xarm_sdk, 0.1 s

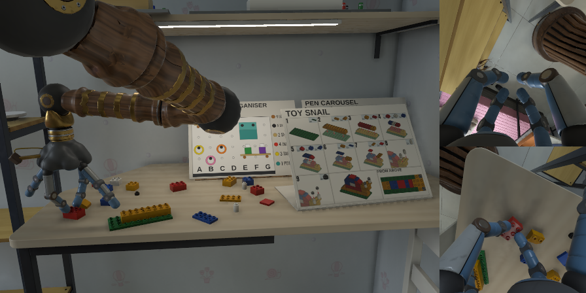R 496 53 36, 0 0 -100, 99 -16 0, 16, tips 0 -18 179, 146 0 157, 0 18 179, -145 0 158. L 387 428 295, 0 0 -100, 0 -100 0, 30, tips 0 25 178, 25 0 178, 0 -25 178, -25 0 178. Camera -227 -487 374, 96 17 -23, 17 -99 -2
right.set_servo_cartesian([496.5, 53.1, 35.6, -180.0, 0.1, 80.8])
right.set_gripper_position(70)
right.move_thumb(0.0, -17.9, 178.8)
right.move_index(146.1, -0.1, 157.3)
right.move_middle(-0.1, 17.8, 178.6)
right.move_ring(-145.5, -0.1, 157.9)
left.set_servo_cartesian([386.6, 428.4, 294.6, -179.9, -0.1, -0.2])
left.set_gripper_position(129)
left.move_thumb(0.0, 24.5, 178.5)
left.move_index(24.7, 0.0, 178.3)
left.move_middle(0.0, -24.7, 178.3)
left.move_ring(-24.7, 0.0, 178.4)

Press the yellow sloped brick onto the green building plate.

right.set_servo_cartesian([494.6, 51.9, 34.9, -180.0, 0.1, 80.7])
right.set_gripper_position(71)
right.move_thumb(0.0, -17.5, 178.7)
right.move_index(146.0, -0.1, 157.4)
right.move_middle(-0.1, 17.1, 178.9)
right.move_ring(-145.6, -0.1, 157.6)
left.set_servo_cartesian([386.5, 428.3, 294.6, -179.9, -0.1, -0.3])
left.set_gripper_position(130)
left.move_index(25.1, 0.0, 178.5)
left.move_middle(0.0, -25.1, 178.5)
left.move_ring(-25.1, 0.0, 178.5)
